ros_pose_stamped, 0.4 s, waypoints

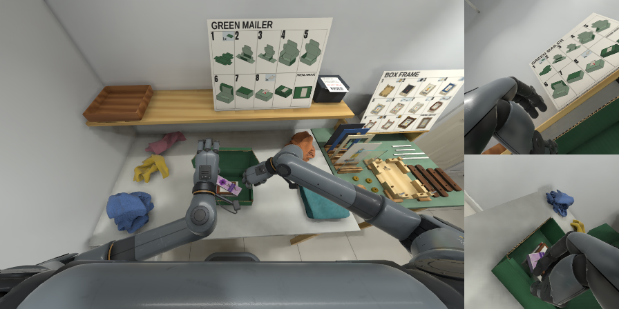R 422 -89 103, 14 2 -99, -15 99 0, 7, tips 17 34 124, 25 59 126, 6 57 124, -13 54 121. L 448 61 292, 83 1 -55, -55 -1 -83, 47, tips 17 -15 124, 26 -79 125, 6 -78 125, -15 -79 121. Base. Head 0 53. Camera 125 0 715, 60 0 -80, 0 -100 0
right_pose: {position: {x: 0.4222, y: -0.0893, z: 0.1035}, orientation: {x: -0.076, y: 0.995, z: 0.007, w: 0.070}}
right_gripper: {position: 0.0074}
right_thumb: {thumb_x: 0.0173, thumb_y: 0.0343, thumb_z: 0.1237}
right_index: {index_x: 0.0246, index_y: 0.0595, index_z: 0.1255}
right_middle: {middle_x: 0.0056, middle_y: 0.0569, middle_z: 0.1241}
right_ring: {ring_x: -0.0132, ring_y: 0.0538, ring_z: 0.1208}
left_pose: {position: {x: 0.4481, y: 0.0613, z: 0.2923}, orientation: {x: -0.628, y: 0.618, z: -0.333, w: 0.337}}
left_gripper: {position: 0.0469}
left_thumb: {thumb_x: 0.0167, thumb_y: -0.0151, thumb_z: 0.1237}
left_index: {index_x: 0.0264, index_y: -0.0785, index_z: 0.1246}
left_middle: {middle_x: 0.0056, middle_y: -0.0784, middle_z: 0.1247}
left_ring: {ring_x: -0.0154, ring_y: -0.0789, ring_z: 0.1212}
base: {forward: 0.0000, left: 0.0000, turn_left: 0.000}
head: {pan: 0.000, tilt: 0.926}

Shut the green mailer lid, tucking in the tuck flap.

right_pose: {position: {x: 0.4222, y: -0.0993, z: 0.1535}, orientation: {x: 0.058, y: 0.997, z: 0.020, w: 0.048}}
right_gripper: {position: 0.0158}
right_thumb: {thumb_x: 0.0173, thumb_y: 0.0287, thumb_z: 0.1236}
right_index: {index_x: 0.0251, index_y: 0.0640, index_z: 0.1249}
right_middle: {middle_x: 0.0056, middle_y: 0.0635, middle_z: 0.1249}
right_ring: {ring_x: -0.0145, ring_y: 0.0641, ring_z: 0.1207}
left_pose: {position: {x: 0.4681, y: 0.0713, z: 0.3223}, orientation: {x: -0.646, y: 0.681, z: -0.244, w: 0.244}}
left_gripper: {position: 0.0550}
left_thumb: {thumb_x: 0.0167, thumb_y: -0.0109, thumb_z: 0.1237}
left_index: {index_x: 0.0265, index_y: -0.0825, index_z: 0.1246}
left_middle: {middle_x: 0.0056, middle_y: -0.0819, middle_z: 0.1246}
left_ring: {ring_x: -0.0156, ring_y: -0.0827, ring_z: 0.1212}
base: {forward: -0.0001, left: 0.0000, turn_left: 0.000}
